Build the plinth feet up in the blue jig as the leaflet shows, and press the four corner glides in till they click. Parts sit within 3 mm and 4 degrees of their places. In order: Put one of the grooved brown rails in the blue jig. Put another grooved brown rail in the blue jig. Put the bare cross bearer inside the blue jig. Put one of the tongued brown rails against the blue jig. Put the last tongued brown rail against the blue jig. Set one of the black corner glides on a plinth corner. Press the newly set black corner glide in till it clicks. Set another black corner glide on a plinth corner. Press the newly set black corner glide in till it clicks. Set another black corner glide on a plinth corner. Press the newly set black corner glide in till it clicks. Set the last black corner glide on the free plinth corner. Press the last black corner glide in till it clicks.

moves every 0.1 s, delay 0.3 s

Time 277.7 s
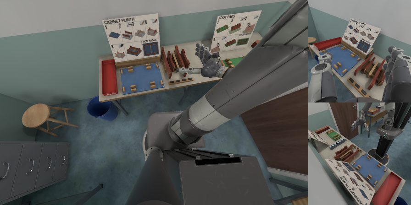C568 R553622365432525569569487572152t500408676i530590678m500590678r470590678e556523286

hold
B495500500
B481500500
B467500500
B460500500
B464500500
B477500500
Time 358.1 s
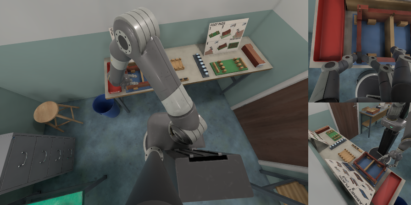C568 R436696376498588547599495514011t500481675i530595676m500515678r470594676e486551321

Ri500501500r500501500
R500501500
hold
R499502500
R499504500
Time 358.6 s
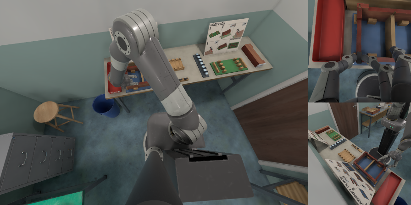C568 R436696376498588547599495514011t500480675i530595677m500515678r470595676e485551321

R500506500
R500506500
R500505500501499500500
hold
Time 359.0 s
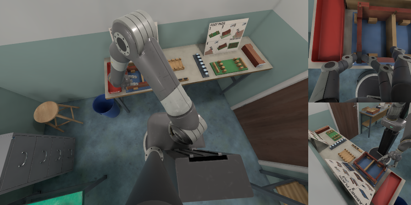C568 R436698376498588547599495514011t500480675i530594677m500515678r470595676e484553321

hold
hold
R500502500t500503499m500496498
R500503500t500501500m500499500
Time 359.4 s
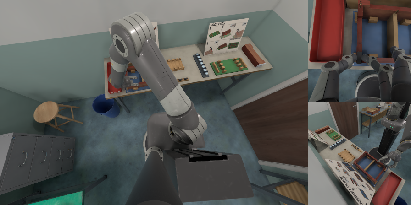C568 R435699376497588548599495515011t500480675i530594677m500515678r470595676e483553322

Rt500498500m500501500
Rt500497500m500502500
R501495500t500496500m500504500
R500491500t500493500i500509496m500509500r500509496
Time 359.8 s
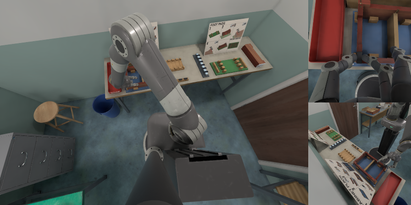C568 R435700376497588548599495515014t500479675i530594677m500517678r470595676e483554322

R499488499t500495500i500517491r500517491
R496489499t500497500i500517490m500505500r500520488
R487493498i500514491r500518487
R480499497i500512491r500513490
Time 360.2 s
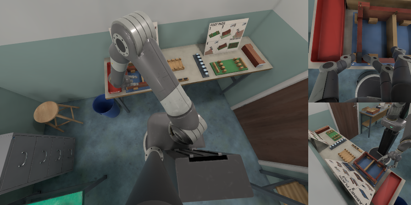C568 R435696376497588548599495515028t500473675i530607671m500524678r470607670e485552321

R485505497i500510492r500508493
R495508499i500507493r500505496
R501509500i500505496
R501509500
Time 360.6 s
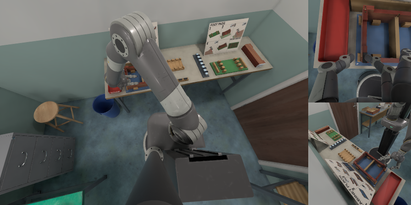C568 R429696375498588548599495515029t500473676i530621660m500525678r470622659e483553320

R500509500
Rm500502502
Rm500502503
Rm500503503
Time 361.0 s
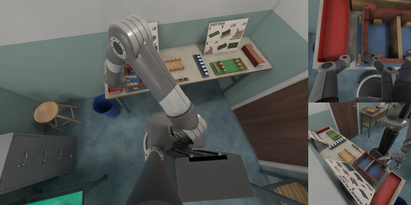C568 R429697375498587549599494515027t500473676i530625657m500523676r470625657e481555321

R499506499m500504504
R499495499
R502483500499501501500m500504504
R512477503500505501500m500501501
R524479504501509500500m500498499
